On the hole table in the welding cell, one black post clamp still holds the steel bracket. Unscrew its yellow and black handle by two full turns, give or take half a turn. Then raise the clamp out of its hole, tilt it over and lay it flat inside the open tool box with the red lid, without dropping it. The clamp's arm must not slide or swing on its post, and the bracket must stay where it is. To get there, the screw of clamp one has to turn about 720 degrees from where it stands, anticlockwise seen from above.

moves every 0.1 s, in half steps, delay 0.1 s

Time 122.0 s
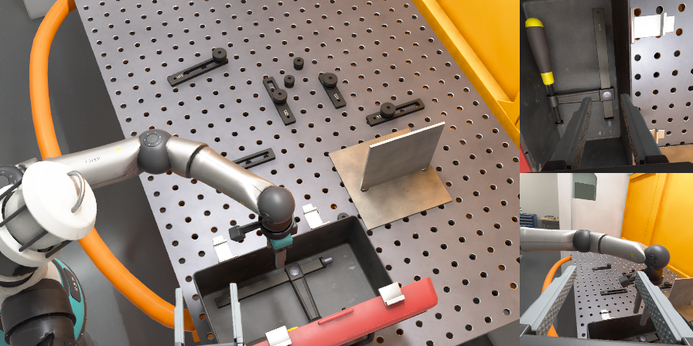C558 R477782368491508599600499509080e456839300 L507845416503600505463496593042e447792445

L472450506501500502533
L480470504
L491488504
L498498501
hold
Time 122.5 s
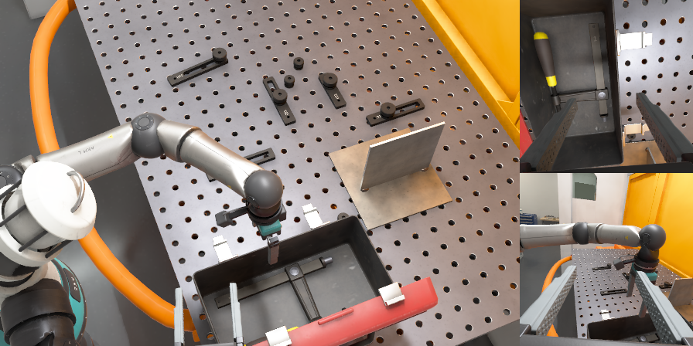C558 R477782368491508599600499509080e456839300 L502835417502600505463496593080e445786450

hold
hold
hold
L500500500
hold
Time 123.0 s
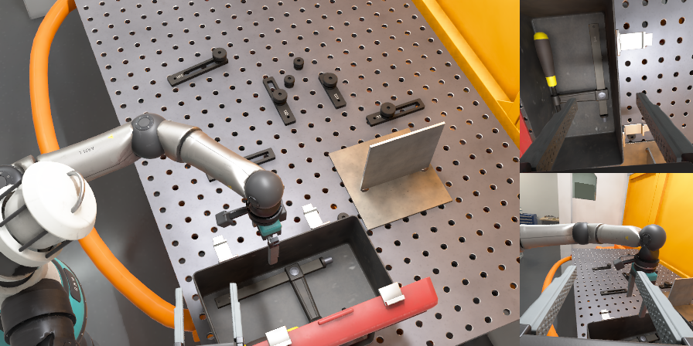C558 R477782368491508599600499509080e456839300 L502835417502600505463496593080e445786450

hold
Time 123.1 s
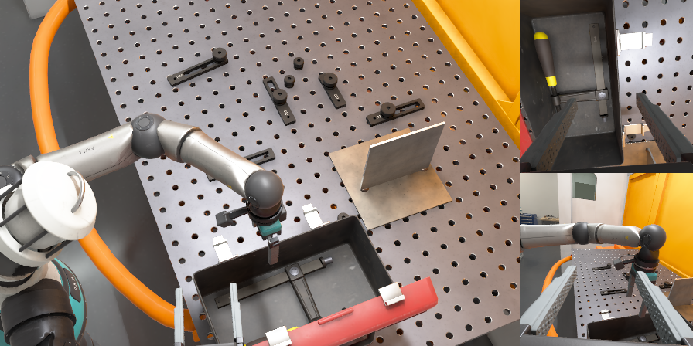C558 R477782368491508599600499509080e456839300 L502835417502600505463496593080e445786450

L501500502
hold
hold
hold
hold
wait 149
done
